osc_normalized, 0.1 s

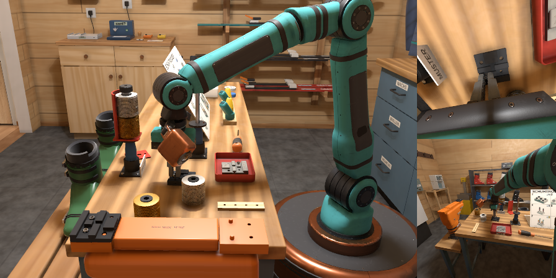R 520 -465 830, 0 0 -100, -28 96 0, 8. Camera 1338 -55 1292, -87 -33 -37, -36 93 1

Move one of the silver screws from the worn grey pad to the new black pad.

[0.000, 0.000, 0.000, 0.000, 0.000, 0.000, 0.91]
